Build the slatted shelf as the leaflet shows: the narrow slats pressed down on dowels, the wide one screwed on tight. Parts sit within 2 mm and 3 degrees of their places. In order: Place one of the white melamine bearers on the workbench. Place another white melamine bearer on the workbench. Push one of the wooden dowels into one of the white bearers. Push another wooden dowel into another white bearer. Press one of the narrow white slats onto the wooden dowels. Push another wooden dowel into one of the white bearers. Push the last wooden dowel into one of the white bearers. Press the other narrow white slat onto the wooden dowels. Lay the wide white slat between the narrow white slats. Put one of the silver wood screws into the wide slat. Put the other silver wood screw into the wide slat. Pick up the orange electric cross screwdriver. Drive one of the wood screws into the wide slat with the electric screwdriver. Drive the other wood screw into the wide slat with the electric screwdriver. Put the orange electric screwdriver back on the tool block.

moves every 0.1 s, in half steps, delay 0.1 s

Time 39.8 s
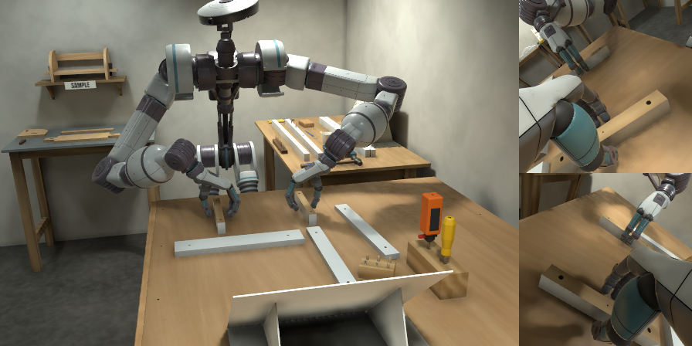C518 R459664652501600500599499516050t522522653i530593655m506593654e352647710 L535663663497600499599503510045t521475653i530410654m506409655e628583749

R500478500 L499436502
R498474499 L503424495500496500500
R500472500 L510420485500492500500e507468504
R501470498 L520436463500482500500
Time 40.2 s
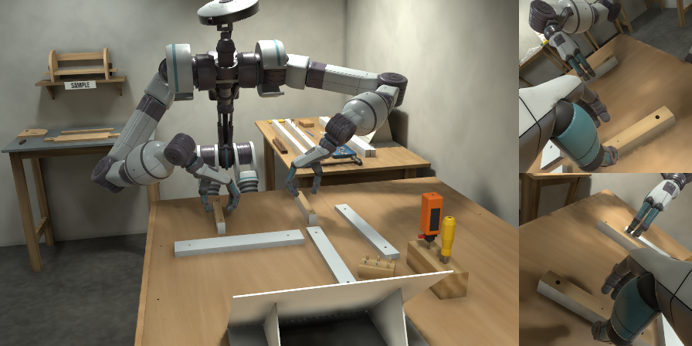C518 R459659652501600500599499516050t522522653i530593655m506593654e352646708 L535649663497600499599503512045t521475653i530410654m506409655e630579751

R501470498 L527460440503472499500
R496468498 L528482426503466499500
R492468498 L525490423500466500500
R485468494 L529492425500464500500e494494481
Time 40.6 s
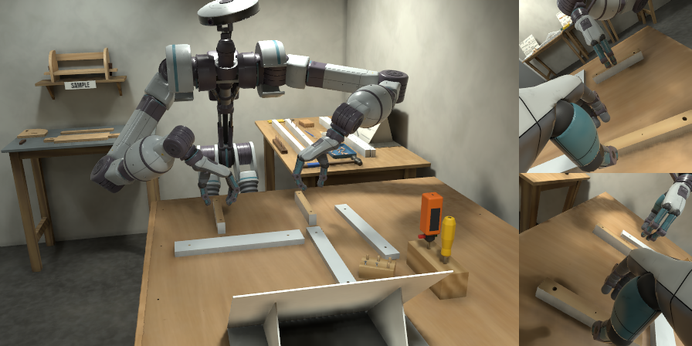C518 R459653652501600500599499516050t522522653i530593655m506593654e352644705 L540641651498600500595502531045t521475653i530410654m506409655e630576748

R480468491501500498500 L533490425500464500500
R473476488502500496500 L533492425498464499500
R465486486502500496500 L532498427498464499500
R460492481500500496500 L531498424498464499500
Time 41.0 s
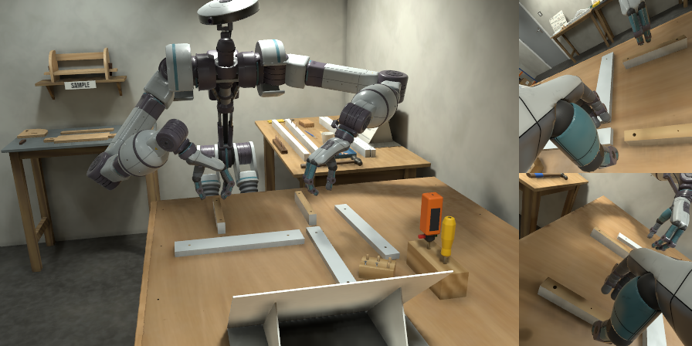C518 R454647650502600501599498516050t522522653i530593655m506593654e349641703 L547639635498600500584502554045t521475653i530410654m506409655e628575744

R458496480e477494513 L527498424498464499500e490496468
R460502481502500496500 L526500425499466497500
R463502480502500496500 L529500425499466497500
R461502479500500496500 L532500427498464499500
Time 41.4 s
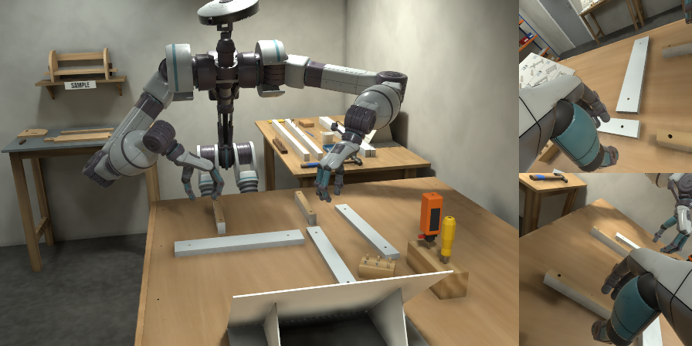C518 R446646646505600501599495516050t522522653i530593655m506593654e345640706 L553639619498600500568501573045t521475653i530410654m506409655e626575737

R458500480 L535500430498464499500
R457500482501502498500 L534498432498464499500e486494467
R460500481502502496500 L533496429499464497500
R460502481500500496500 L531494428499464497500
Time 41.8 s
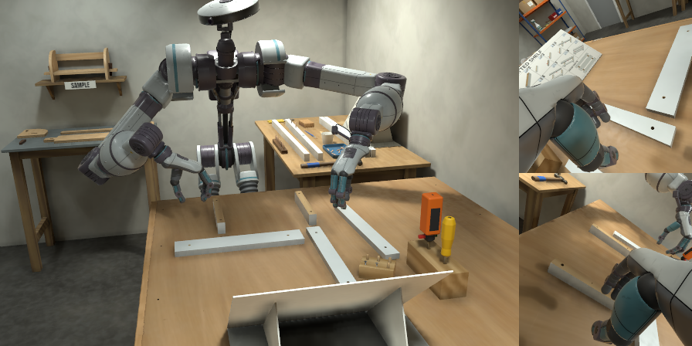C518 R438646642508600501599492515050t522522653i530593655m506593654e340637709 L560638604498600500547501588045t521475653i530410654m506409655e623575730

R462504482500500496500 L531498428499464497500
R463500480 L534498427499464497500
R464500483501500498500 L536498428499464497500e474496455
R465502484502500496500 L534498427497464496500
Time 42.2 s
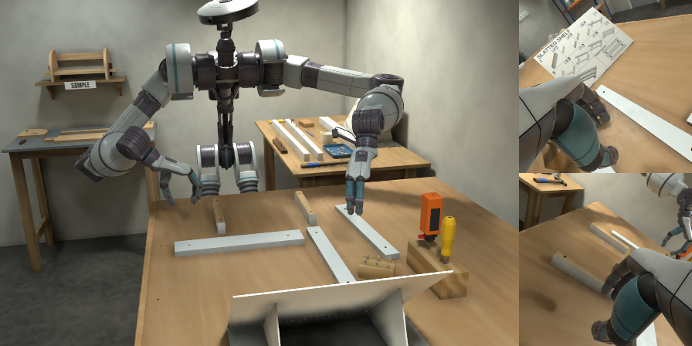C518 R430646638510599501598489515050t522522653i530593655m506593654e336635711 L566637589498600500522500597045t521475653i530410654m506409655e618575721

R467506485 L533496429497466496500
R467504485499500497500 L529498427499466497500
R469504486499500497500 L530496426499464497500e459496444
R473508488 L531498424499464497500
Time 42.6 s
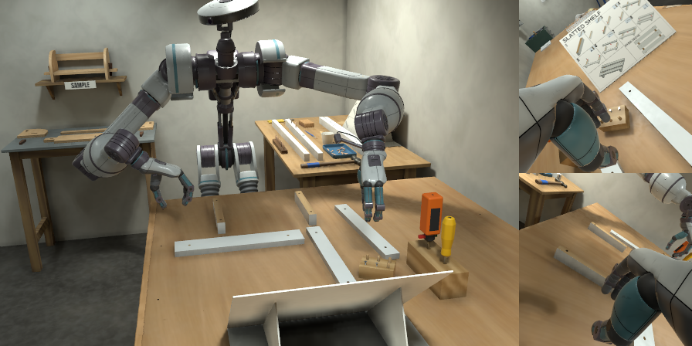C518 R423647635513599502598487515050t522522653i530593655m506593654e334634713 L573636574499600500497499600045t521475653i530410654m506409655e611575711

R476510490501500498500 L532496422499464497500
R481512492 L531498428499466497500
R488516493 L530498435499470497500e448492445
R493516496 L525502445499474497500
